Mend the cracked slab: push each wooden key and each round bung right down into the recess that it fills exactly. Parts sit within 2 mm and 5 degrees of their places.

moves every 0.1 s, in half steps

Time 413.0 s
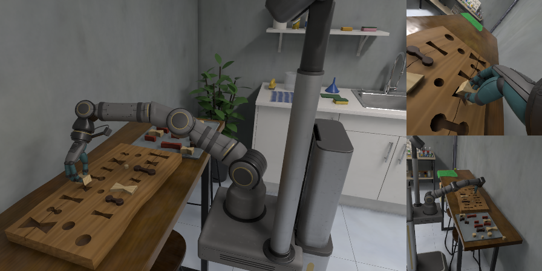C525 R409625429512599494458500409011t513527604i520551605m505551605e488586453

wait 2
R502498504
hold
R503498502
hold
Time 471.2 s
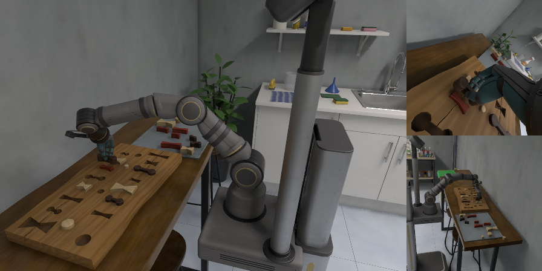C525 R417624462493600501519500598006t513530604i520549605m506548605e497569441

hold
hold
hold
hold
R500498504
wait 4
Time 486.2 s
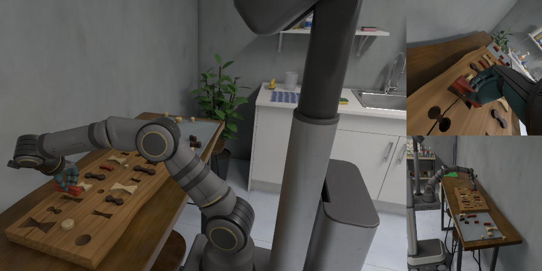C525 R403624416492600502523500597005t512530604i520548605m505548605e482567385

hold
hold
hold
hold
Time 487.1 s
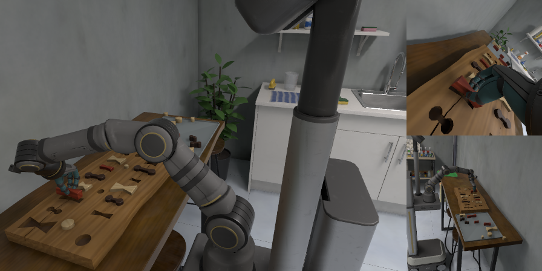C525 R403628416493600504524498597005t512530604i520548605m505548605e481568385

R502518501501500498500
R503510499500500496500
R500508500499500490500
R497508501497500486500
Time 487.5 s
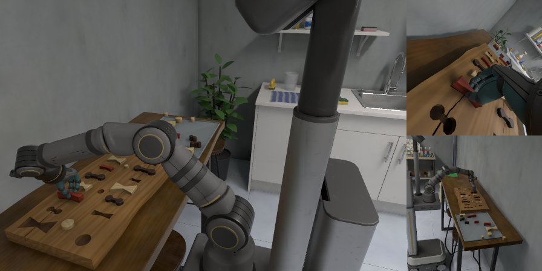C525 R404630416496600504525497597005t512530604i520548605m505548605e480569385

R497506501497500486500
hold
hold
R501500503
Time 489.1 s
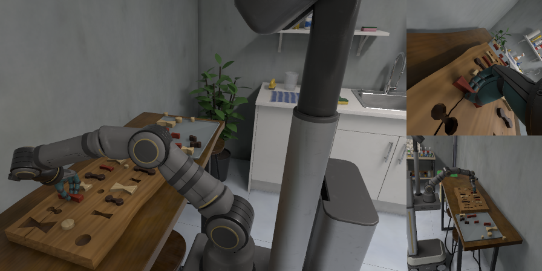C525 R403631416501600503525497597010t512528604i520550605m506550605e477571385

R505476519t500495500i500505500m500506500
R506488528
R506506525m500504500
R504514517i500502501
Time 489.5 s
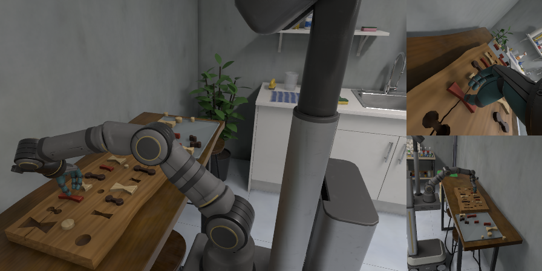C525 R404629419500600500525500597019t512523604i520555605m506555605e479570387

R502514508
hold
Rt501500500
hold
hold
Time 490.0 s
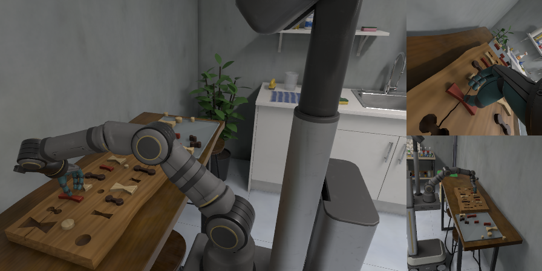C525 R404630420500600500525500597022t512522604i520556606m506556605e479570387

R507486511t501498501i500503500m500503500
R517466525
R541460559t501498501
R563466588t500499500
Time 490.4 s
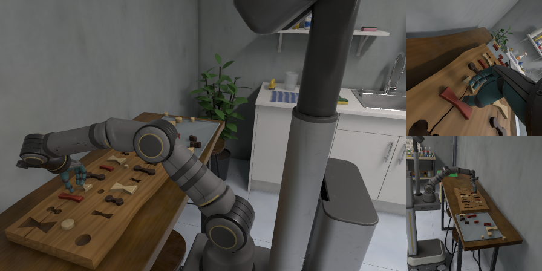C525 R407626423500600500525500597026t513520605i520559606m506559605e481568388

R579480612
R584490623
R586496627t500501500
R588500628e549482531
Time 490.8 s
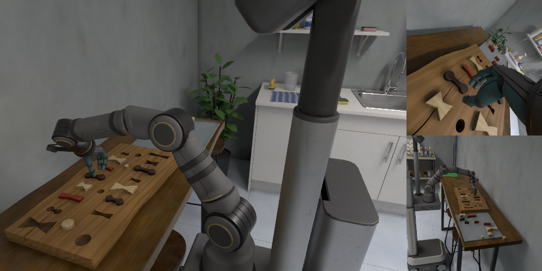C525 R419624441500600500525500597027t513519605i520559606m506559605e490563391

R589502626e547486531
R590500624
R590498624
R587498625
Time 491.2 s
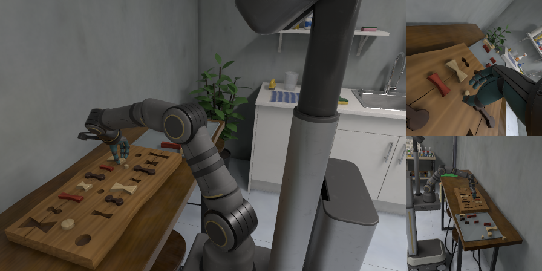C525 R433624461500600500525500597026t513520605i520559606m506559605e497561396

R587498625
R587500625502502501500
R589500626
R590498629
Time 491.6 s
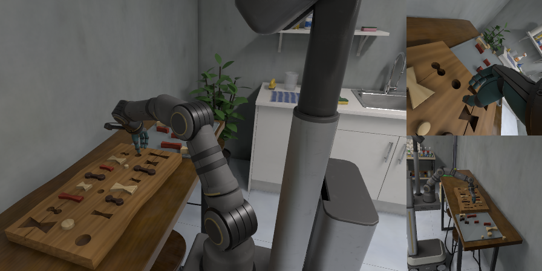C525 R447624481500600500525500597026t513520605i520559606m506559605e500563402

R590502629
R590506629
R587514625e519546571
R580524621
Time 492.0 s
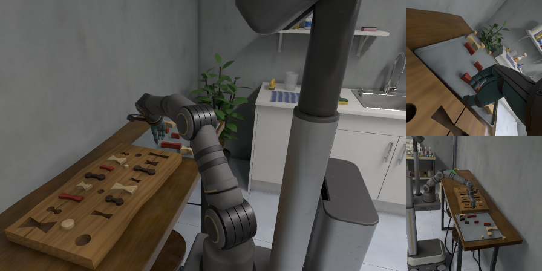C525 R461625502500600500525500597026t513520605i520559606m506559605e503568412

R566538598
R548546570
R528538539
hold
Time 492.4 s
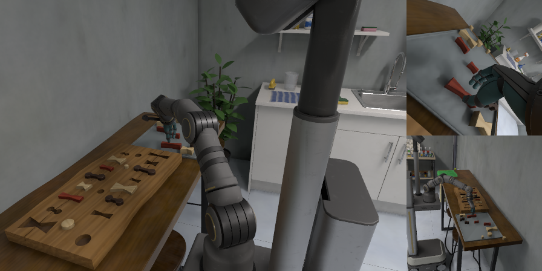C525 R470631515500600500525500597026t513520605i520559606m506559605e504575420

hold
hold
R500500500
hold
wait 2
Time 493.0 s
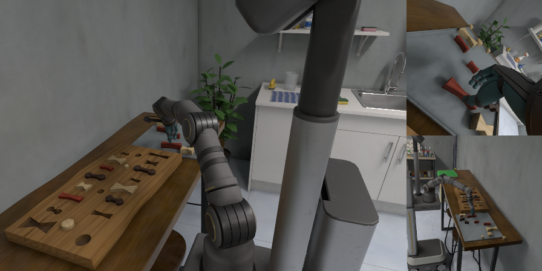C525 R471632516500600501525500597026t513520605i520559606m506559605e505576420

hold
R497498498
hold
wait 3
R497520498500496500500t499506500i500494500m500495500
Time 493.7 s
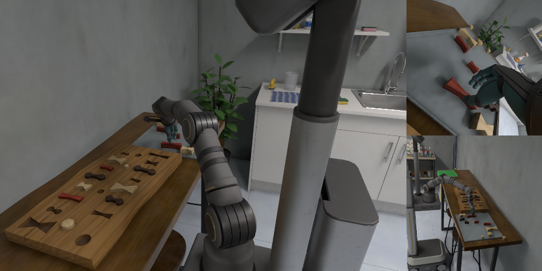C525 R470632515500600501525500597026t513520605i520559606m506559605e504576420

R495536497498492499500
R495538497498492499500t500506500i500493500m500495500
R497526498500494500500t500506500i500493500m500495500
Rt500506500i500493500m500495500
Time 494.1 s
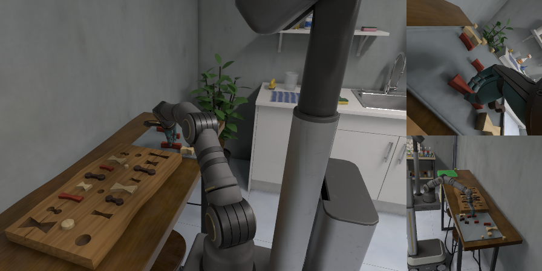C525 R470637515500600500522500598013t513527605i520552606m506553605e504576421

R498504499m500495500
Rt500503499i499497499m500499500
Rt501509496i499495497m499497498
Rt501513495i499494497m499496497
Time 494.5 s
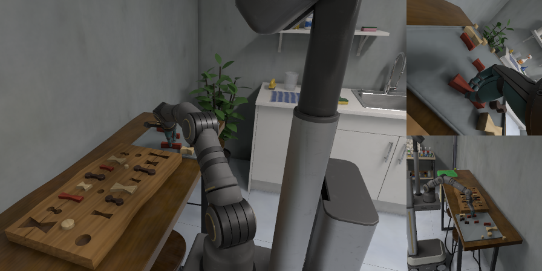C525 R470638515500600500521500598007t512529605i520548606m506550605e504576421

hold
R500496500t502515494i498492497m500494497
R498482499
R498460496
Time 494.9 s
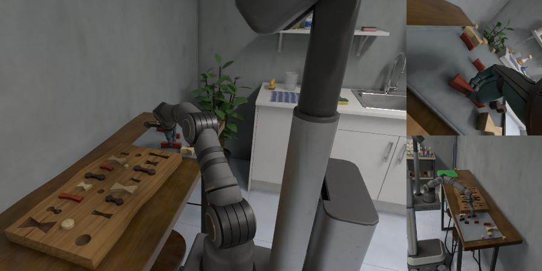C525 R470637515500600500521500598005t512531604i520548605m506550604e504576421

R493430484500504500500
R490410463501506503500
R479418431501512503500
R471442399501518506500
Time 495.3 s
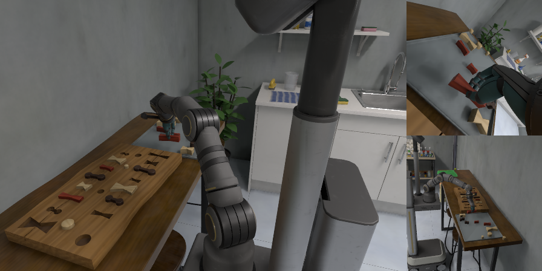C525 R468626510499600501524500597005t512531604i520548605m506550604e505571416

R466470377500524507500
R464490369502526508500e508440418
R471508383501522506500
R477518408501518506500
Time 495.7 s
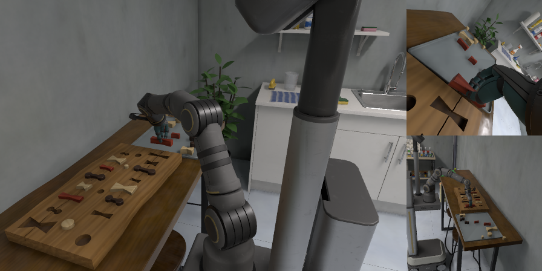C525 R463622491495600503536499593005t512531604i520548605m506550604e506561403

R486518442
R493512470
hold
hold
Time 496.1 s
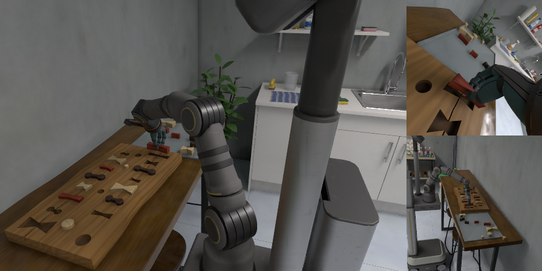C525 R461624484494600503540500591005t512531604i520548605m506550604e506559399

R498500499
hold
R498502499
R498518499504502500500
R497532498509504501500
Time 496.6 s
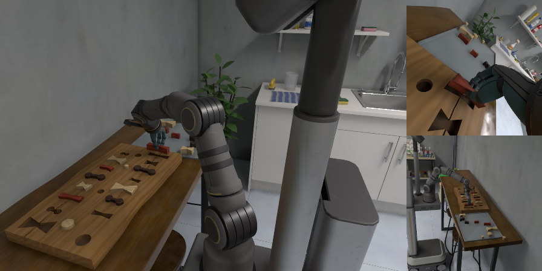C525 R461625484494600503541500591005t512531604i520548605m506550604e506559399

R497534498
R499526497
R501516498
R503510499499500497500
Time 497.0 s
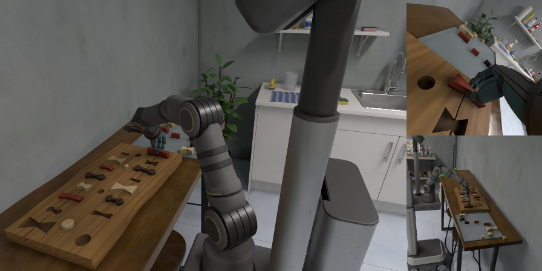C525 R461630483493600507542497591005t512531604i520548605m506550604e505559399

R500508500495500492500
R497506501494500487500
R496506502
R497502501
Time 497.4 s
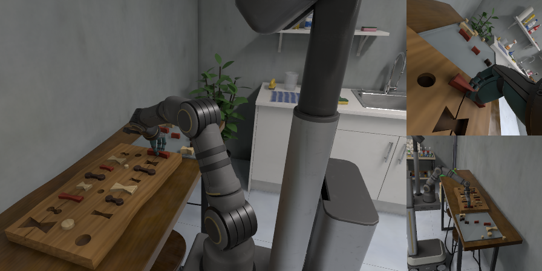C525 R461631484498600505542497591005t512531604i520548605m506550604e504560400

hold
hold
hold
R500504500t501507498i499496499m499497499
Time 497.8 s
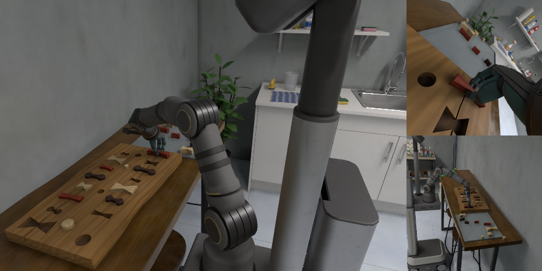C525 R461631484499600504542497591005t512531604i520548605m506550604e503560401

R500506500t500499500i500499500m500499500
Ri500501500m500501500
R497498501498500499500t500499500i500502500m500502500
R499484502496500500500t500499500i500503500m500503500
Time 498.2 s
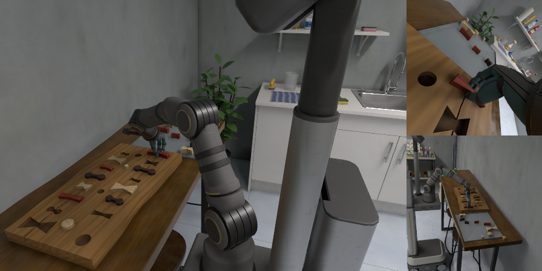C525 R461632484499600504542497591009t512529604i520550606m506552605e503561401

R501472506492500497500t500498500i500503500m500503500
R507474519t500494500i500505500m500505500
R511486528m500503500
R510504525
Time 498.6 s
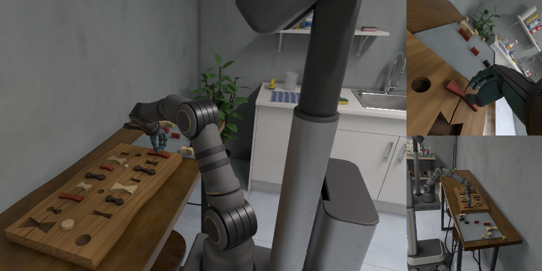C525 R462628486500600501542499591019t512524604i520555606m506556605e503561402

R505514515
R501514506
hold
Rt501499501
hold
Rt501498501
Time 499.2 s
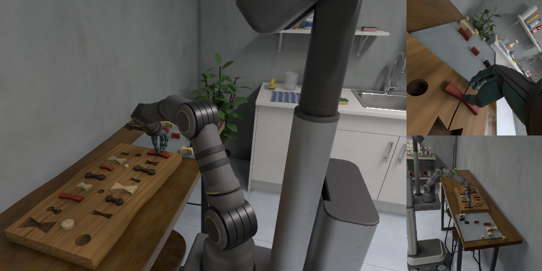C525 R462630487500600501542499591020t512523604i520556606m506556605e503562404

hold
R501504503t501496501i500503500m500502501
R506488506500498500500t502492500i500505499m500505500
R514470516500496500500t502491500i500505500
R539462536500486500500i500503500
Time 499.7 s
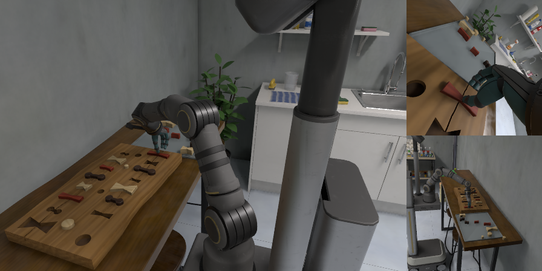C525 R463628488500600500541500591029t514518605i520560605m506560605e504562403

R565464559500478500500t499499500
R586480574500470500500t499502500
R593490581500466500500
R598498582500464500500
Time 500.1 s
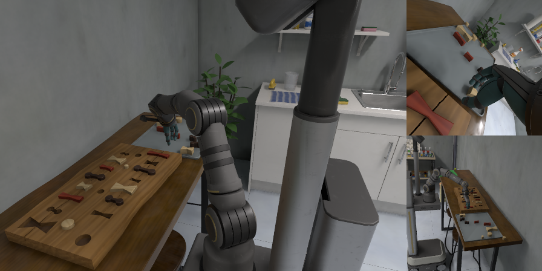C525 R474624498500600500528500596031t513517605i520561605m506561605e509561406

R599504583500464500500
R599516583500466500500e556524546
R594528580503468499500
R576540564503474499500
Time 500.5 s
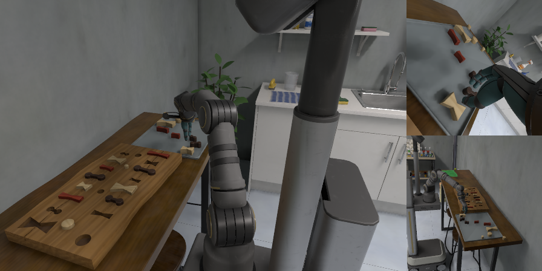C525 R490626511500600499509501600031t513517605i520561605m506561605e517565413

R554544543502482501500
R528534522502490501500
R513520510
hold
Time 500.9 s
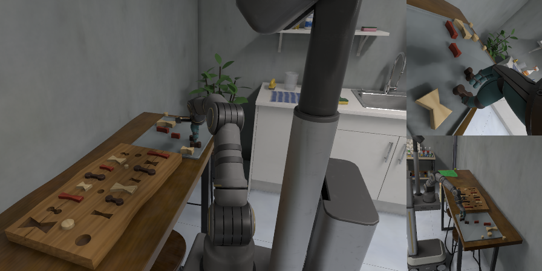C525 R497632517500600500501500600031t513517605i520561605m506561605e521568417

hold
hold
hold
R497518501500494500500t500506500i500494500m500495500
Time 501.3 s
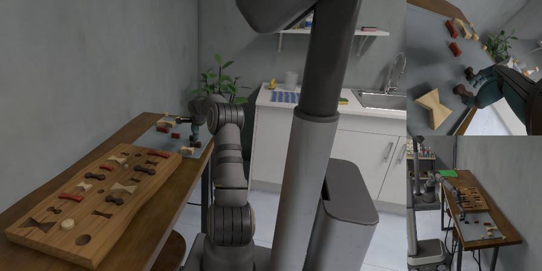C525 R497632517500600500501500600031t513518605i520561605m506561605e521568417

R496536502500490500500t500512500i500489500m500489500
R496538502t500512500i500488500m500489500
R497526501t500503499i500498499m500499499
Rt500508498i499496499m499497499
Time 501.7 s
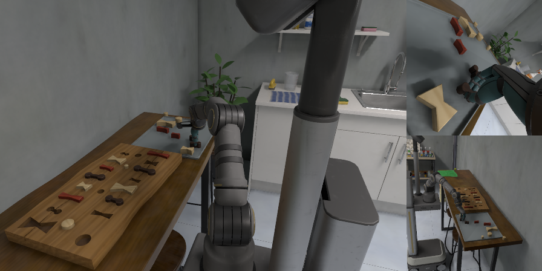C525 R497637517500600500497500600012t513527604i520551605m506553605e522569418

Rt501514495i499494498m499494498
Rt501516495i499491498m499492498
hold
Rm500493497
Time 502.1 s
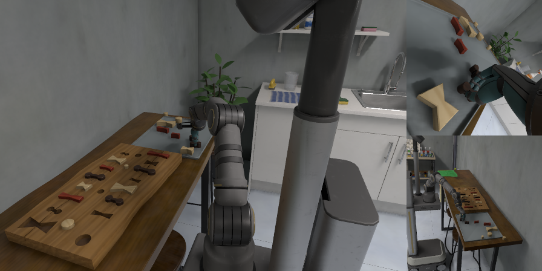C525 R497638517500600500497500600007t513530604i520550605m505551605e522569418

hold
R500498500
R498482499
R495460497
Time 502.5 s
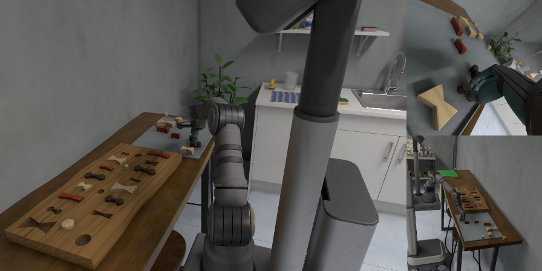C525 R497637517500600500497500600007t513530604i520549605m506551605e522569418

R481430486500502500500
R465412469500504500500
R439418446499508502500
R418440423499512502500
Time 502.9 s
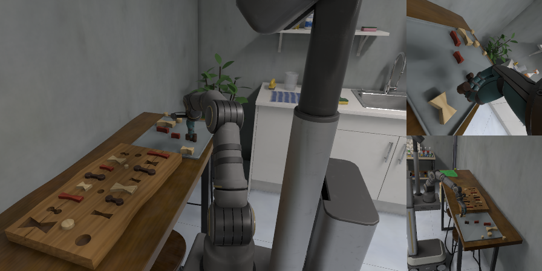C525 R491624512499600500499500600007t513530604i520549605m506550605e520565413

R403466407501514503500
R395482400501514503500
R394492399500514504500
R392498397498516503500e476480452
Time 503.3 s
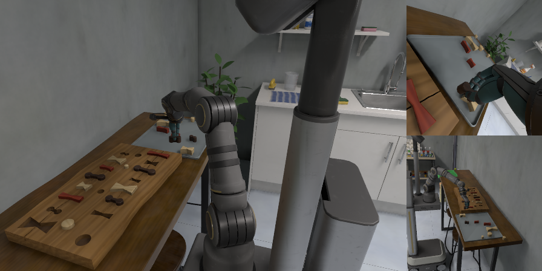C525 R474621496497600501507499600007t513530604i520549605m506550605e514559403

R395502397498516503500
R398502394501516503500
R397502393501516503500
R396500395501516503500
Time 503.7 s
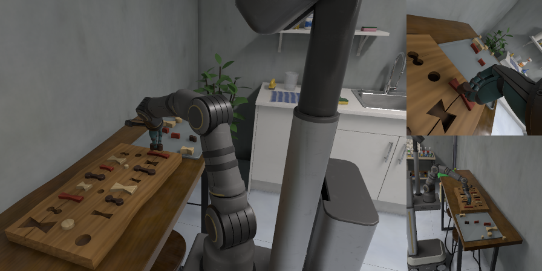C525 R460622481496600501515499599007t513530604i520549605m506550605e511556396

R394498399500516504500
R394496399500516504500
R394496399501514503500
R392498400501514503500
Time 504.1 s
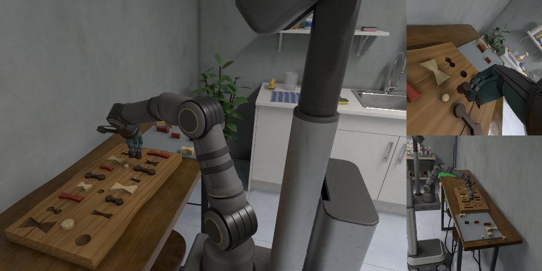C525 R441621463494600502524499597007t513530604i520549605m506550605e505557393

R392498400501514503500
R391500399501516503500
R388498395501516503500
R388500395500516504500e426540501
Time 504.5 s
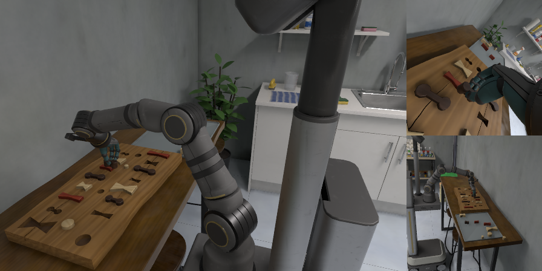C525 R423621447493600503533500595007t513530604i520549605m506550605e496560393

R391502395500516504500
R395506400502514504500
R411512412501512503500
R428516430501510503500
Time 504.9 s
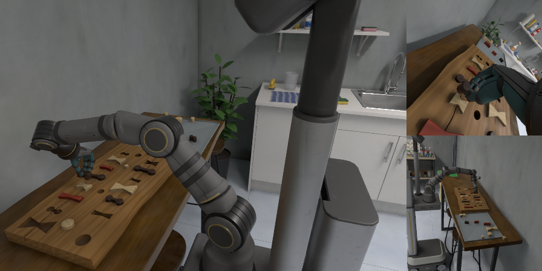C525 R407622432491600504540500592007t513530604i520549605m506550605e483568392

R455514455
hold
hold
hold
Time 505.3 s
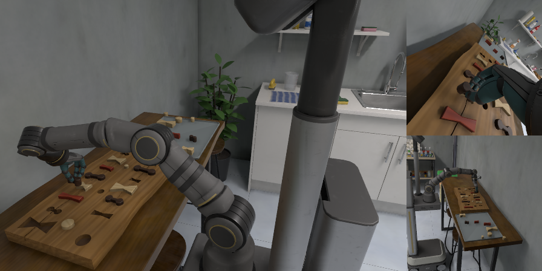C525 R403623427490599504542500591007t513530604i520549605m506550605e478573390

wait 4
R502500504
hold
hold
hold
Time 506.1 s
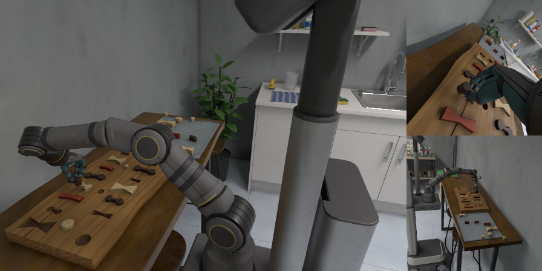C525 R403623428490599504542500591007t513530604i520549605m506550605e478573390

R500498500
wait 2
B500504500
B499517500
B498533501
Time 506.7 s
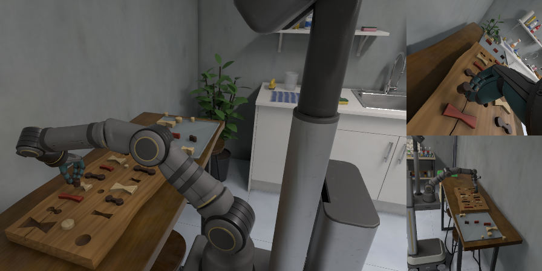C525 R402624424490599504542501591007t513530604i520549605m506550605e477573387

B498544501
B498548501
Rt502514495 B498543501
B498532501
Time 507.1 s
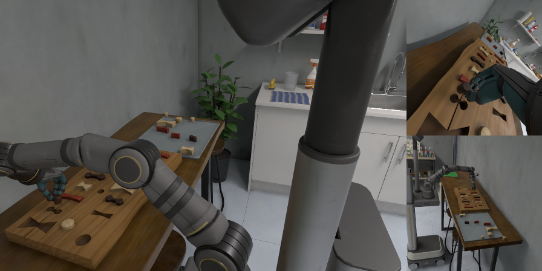C525 R398623405490599505541500591007t513530604i520549605m506550605e473573369

B499515500
R502500508500500500500
hold
hold
